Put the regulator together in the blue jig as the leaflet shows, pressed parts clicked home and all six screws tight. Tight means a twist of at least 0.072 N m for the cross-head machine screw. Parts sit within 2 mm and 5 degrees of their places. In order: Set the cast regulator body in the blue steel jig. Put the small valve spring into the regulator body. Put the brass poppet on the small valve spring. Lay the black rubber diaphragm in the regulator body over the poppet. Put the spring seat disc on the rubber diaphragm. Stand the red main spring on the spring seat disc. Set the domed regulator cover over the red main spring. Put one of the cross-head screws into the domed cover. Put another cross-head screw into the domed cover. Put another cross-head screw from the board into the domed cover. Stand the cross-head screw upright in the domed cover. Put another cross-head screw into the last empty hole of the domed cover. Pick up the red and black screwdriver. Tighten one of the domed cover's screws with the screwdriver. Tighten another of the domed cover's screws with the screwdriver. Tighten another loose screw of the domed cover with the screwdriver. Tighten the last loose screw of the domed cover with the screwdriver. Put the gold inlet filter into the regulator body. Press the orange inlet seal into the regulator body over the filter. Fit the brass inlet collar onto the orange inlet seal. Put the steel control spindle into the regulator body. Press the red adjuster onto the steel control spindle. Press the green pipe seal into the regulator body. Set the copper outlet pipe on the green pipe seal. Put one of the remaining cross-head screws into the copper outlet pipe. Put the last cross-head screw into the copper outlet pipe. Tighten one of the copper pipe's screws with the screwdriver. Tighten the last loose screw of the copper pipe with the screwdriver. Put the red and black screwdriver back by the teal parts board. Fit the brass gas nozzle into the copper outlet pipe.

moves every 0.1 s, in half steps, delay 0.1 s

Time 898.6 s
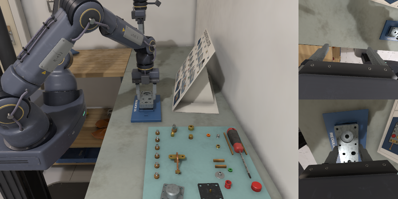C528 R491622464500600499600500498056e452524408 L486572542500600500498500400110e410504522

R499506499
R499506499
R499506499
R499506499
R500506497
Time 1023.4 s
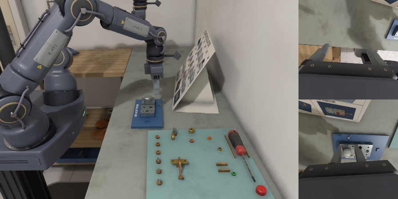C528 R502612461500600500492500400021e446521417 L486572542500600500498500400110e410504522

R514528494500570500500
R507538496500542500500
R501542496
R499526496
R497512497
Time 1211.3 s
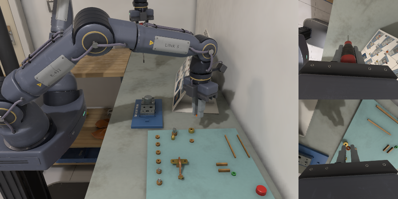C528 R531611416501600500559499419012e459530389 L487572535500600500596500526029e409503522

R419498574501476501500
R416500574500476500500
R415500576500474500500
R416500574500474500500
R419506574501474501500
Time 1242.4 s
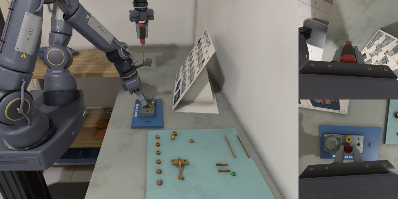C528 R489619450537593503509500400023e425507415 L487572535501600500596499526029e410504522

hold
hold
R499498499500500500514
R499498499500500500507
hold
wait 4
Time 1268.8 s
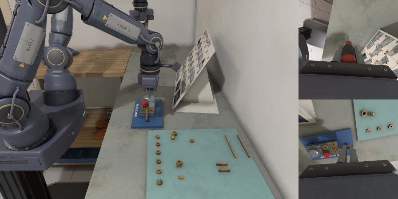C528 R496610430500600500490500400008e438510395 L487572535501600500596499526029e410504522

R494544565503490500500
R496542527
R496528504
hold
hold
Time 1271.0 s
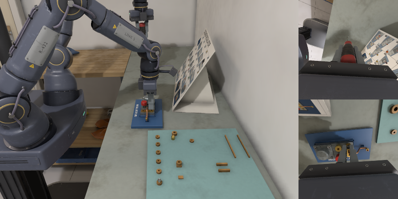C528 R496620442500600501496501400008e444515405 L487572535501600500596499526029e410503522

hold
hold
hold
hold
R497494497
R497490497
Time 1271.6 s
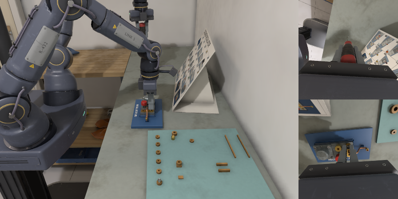C528 R496620442500600501496501400008e444515405 L487572535501600500596499526029e410504522

R499492499499500499500
hold
R500498497
R500498497
hold
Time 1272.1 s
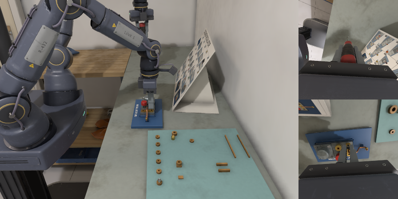C528 R496619442500600500496500400008e443515405 L487572535501600500596499526029e410504522

hold
hold
R496500499500500492500
R496500499502500484500
R496500499500498486500
hold
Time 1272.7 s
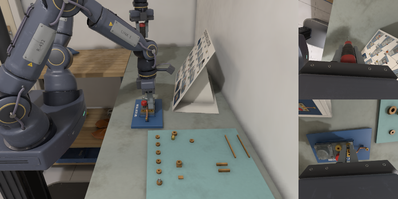C528 R495619442507600500496501400008e441514405 L487572535500600500596500526029e410504522

hold
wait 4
R499500499
R499504499
R499508499
R497510497
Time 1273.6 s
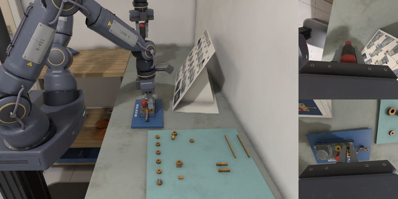C528 R496620442508600500497500400008e441513406 L487572535501600500596499526029e410504522

R497510497
R499510499
R499508499
hold
R499498499
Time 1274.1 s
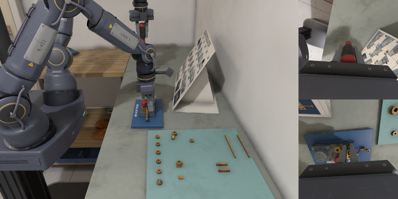C528 R495623442508600500497500400008e442514406 L487572535501600500596499526029e410503522

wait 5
R500498497500500500515
R500498497500502500508
hold
hold
hold
hold
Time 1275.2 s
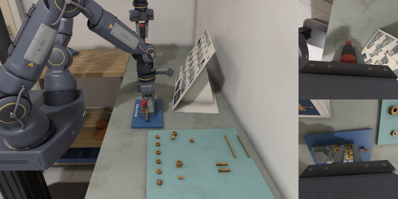C528 R496622442508600500496500400023e442514406 L487572535501600500596499526029e410504522

hold
hold
R499482499
R499464496500500500503
R499450479
R499448456501500501500
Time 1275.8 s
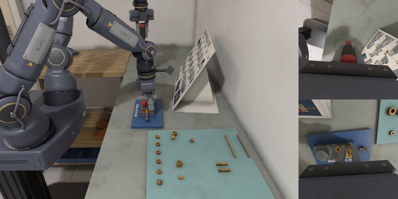C528 R496618441508600499496500400016e439512404 L487572535501600500596500526029e410504522

R502464425500502503500
R504484401500504503500
R505496385500506503500
R504498381500506503500
R504500384500504503500
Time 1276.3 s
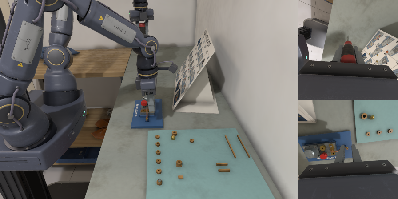C528 R497612422506600500494500400019e436508392 L487572535501600500596500526029e410504522

R504498384500504503500
R504498387500504503500
R505498385500504503500
R504500387500504503500
R505500385500504503500
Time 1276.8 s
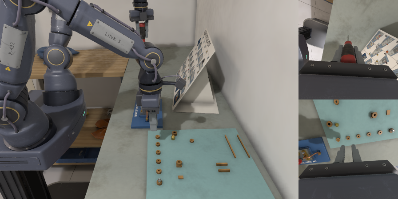C528 R498612393504600500490501400019e434508378 L487572535501600500596499526029e410504522

R505500388500504503500
R505502385499504504500
R504514393500504503500
R504528401500504503500
R501538435
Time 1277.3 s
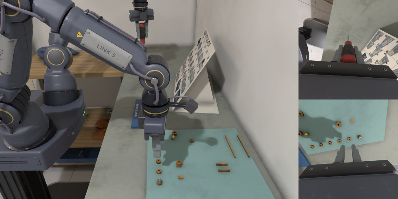C528 R500614362500600501486501401019e435512366 L487572534501600500596499526029e410504522

R499536470
R500524492
hold
hold
R497498500
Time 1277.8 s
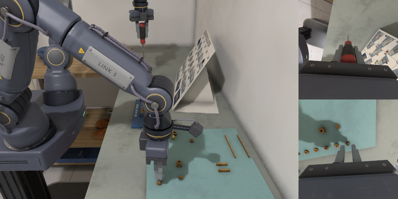C528 R500620356500600500486500401019e438515365 L487572534501600500596499526029e410504522

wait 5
R499498501
hold
hold
hold
R499512501
R499526501
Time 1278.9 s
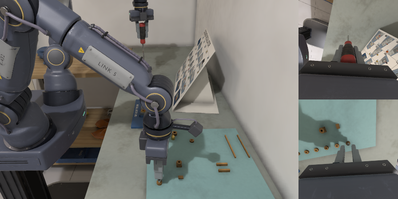C528 R500620356500600500486500401019e438515365 L487572534501600500596499526029e410504522

R497532500
R497526500500500500493
R497516500
R497508500
hold
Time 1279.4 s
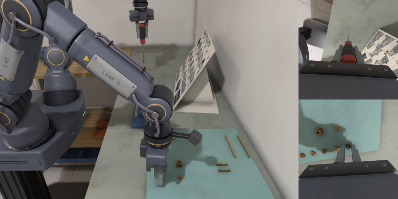C528 R500627356500600500486500401012e441517364 L487572534501600500596499526029e410504522

hold
R499498499499500499488
hold
hold
hold
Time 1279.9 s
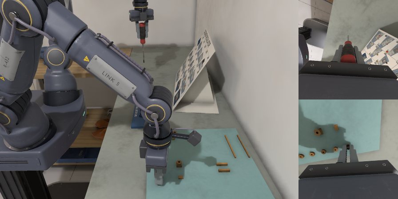C528 R500627356500600500486500401008e441517365 L487572534501600500596499526029e410504522

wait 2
R499480501
R499456501
R497426511500502500500
R493412530
R488430565
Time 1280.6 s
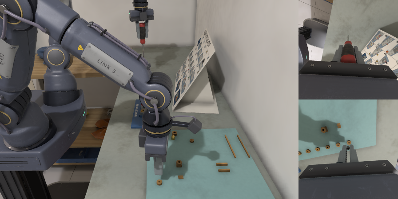C528 R500614358500600500485500401008e435512366 L487572534501600500596499526029e410504522

R484458597
R481486614
R479496616
R481498614
R481498614
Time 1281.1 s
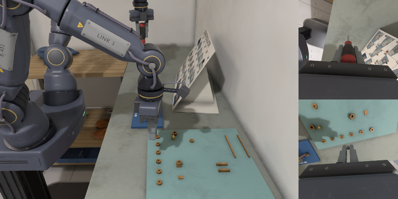C528 R496609386500600499485499401008e431507375 L487572534500600500596500526029e410504522

R481500617501502499500
R481500617
R481498620
R481498617
R479500616
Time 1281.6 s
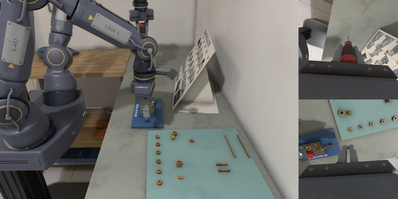C528 R492609413501600499484499401008e432506385 L487572535501600500596499526029e410504522

R481504614
R481518612
R484534597500502500500
R488544562
R494542525
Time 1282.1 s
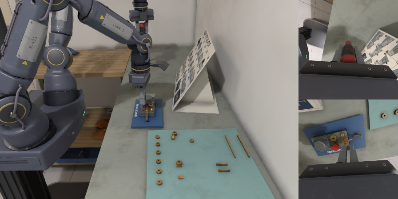C528 R487615442500600499483499401008e437510404 L487572535501600500596499526029e410504522

R499526501
hold
hold
hold
hold
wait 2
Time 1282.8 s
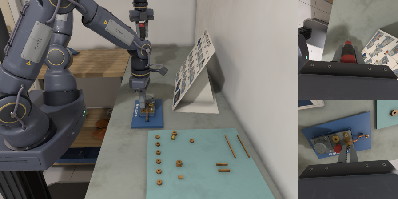C528 R488619442500600499483499401008e438512405 L487572535501600500596499526029e410504522

hold
R499498496
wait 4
R496504499
R496508499
R496510499
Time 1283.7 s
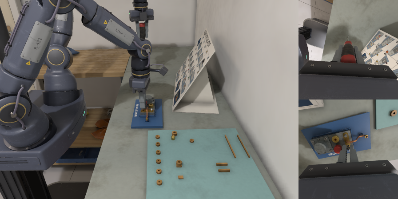C528 R487619442500600499483499401008e438512405 L487572535501600500596499526029e410504522

R499510499
R499510499
R499508499
R499508499
R499508499
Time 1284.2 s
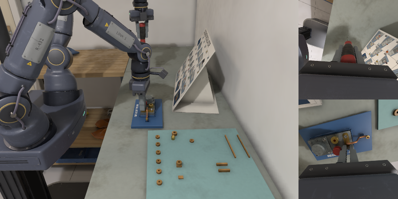C528 R487622442500600499483499401008e440513406 L487572535501600500596499526029e410504522

R499506499
R499498499
hold
hold
hold
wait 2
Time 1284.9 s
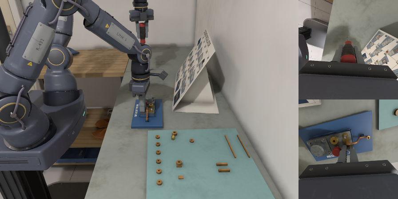C528 R487623442500600499483499401008e440513406 L487572535501600500596499526029e410504522

R499498499500500500515
R499498499500500500508
hold
hold
hold
R499500499
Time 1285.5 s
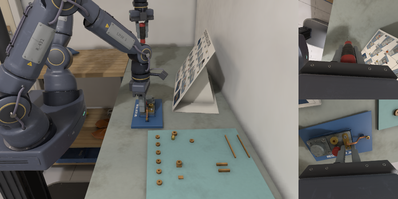C528 R487623442500600499483499401016e440513406 L487572535501600500596499526029e410504522

hold
hold
R499480499
R497460497
R497436491501502499500
R495422477500506500510
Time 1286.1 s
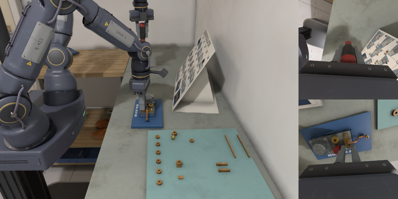C528 R487618442500600499483499401016e437510403 L487572535501600500596500526029e410504522

R493426445500512500500
R488444414501516501500 L497498494
R485458394501516501500 L500496480
R484462387500516500500 L503496460
R484466387500514500500 L505498431500502500500
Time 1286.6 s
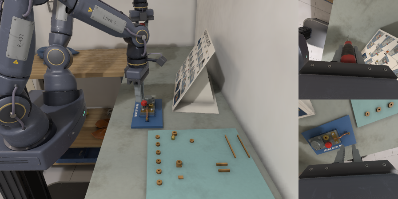C528 R486603427500600500473500404026e428504391 L487572533501600500596500526029e410503522

R482466388500514500500 L505500405500506500500
R484466387499514501500 L508502388500508500500
R484466390499516501500 L509504387500508500500
R485466391500516500500 L509504387500506500500
R484466392500514500500 L508504388500506500500
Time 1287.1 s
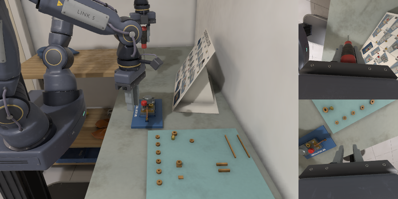C528 R482595398500600500461500408026e415501376 L489573510500600500598500522029e412503519

R485466391499514501500 L509502387499506499500
R487468398499514501500 L509504390499508499500
R489474418500512500500 L509504387499508499500
R491482445 L509504387500508500500
R496490473499502499500 L509502390500506500500
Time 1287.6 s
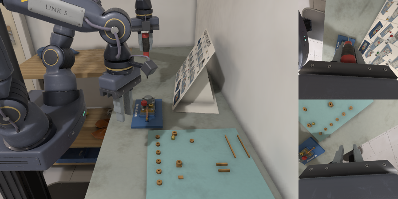C528 R479587373500600501450501414026e405500367 L492574482501600500599499516029e421504514

R497496491 L508504388500506500500
L508504391499508499500
L508508391497508500500e554518450
L509524398499506501500e554522450
L506540415500504500500e546522452
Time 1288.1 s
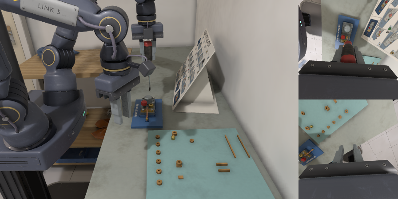C528 R478586369500600500449501414026e404500366 L495576450500600500600500509029e437508499

L503544449
L499540479499502499500
L499524501
hold
hold
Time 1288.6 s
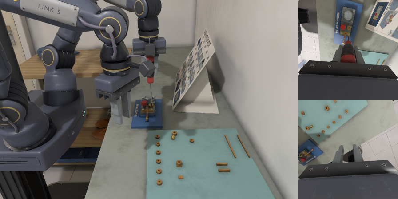C528 R478586369500600500449500414026e404500366 L496585441500600500600500507029e441510494

hold
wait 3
R499500504 L499498504
hold
R497498503
hold
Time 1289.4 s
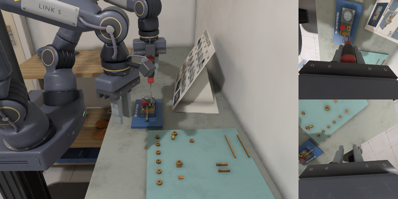C528 R478586369500600500449500414026e404500366 L496585441500600500600500507029e441510495

hold
L496508501
L496518501
L497520503
L499514501
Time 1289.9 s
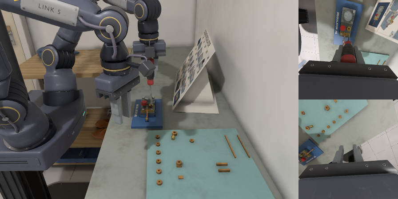C528 R478586369500600500449500414026e404500366 L496588441500600500600500507029e441510495

L499508501
hold
hold
L497504500500550500500
L496504501500600500500
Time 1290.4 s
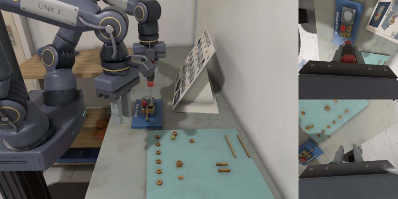C528 R478586369500600500449500414026e404500366 L496589441500600500600500506029e441511495

L496504501500626500500e520516523
L496504501500626500500
L496504501500628500500
L496504501500628500500
L497504503500628500500e521522524
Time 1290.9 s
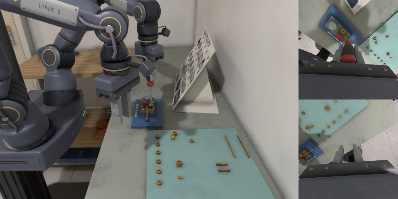C528 R478586369500600500449500414026e404500366 L495589441500600500542500409029e446514500

L497504503500628500500
L497502503500626500500
L497502503500628500500
L497502503500628500500e524526521
L499502504500628500500
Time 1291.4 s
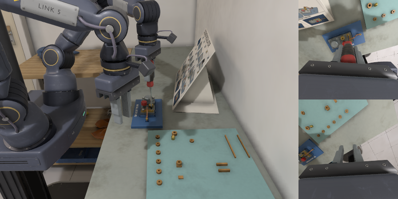C528 R478586369500600500449500414026e404500366 L495589442501600500445500416029e449518504

L499502504500626500500
L499502501501628501500
L499502501501628501500e525532514
L499502501501628501500
L500502503499630501500
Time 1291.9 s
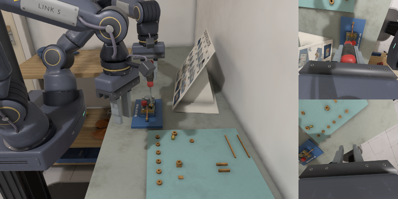C528 R478586369500600500449500414026e404500366 L496589442501600500403500524029e456526510

L499502501500626500500e524534513
L499502501500626500500
L500502500501628501500
L500502500501628501500e523536506
L499502499500626500500
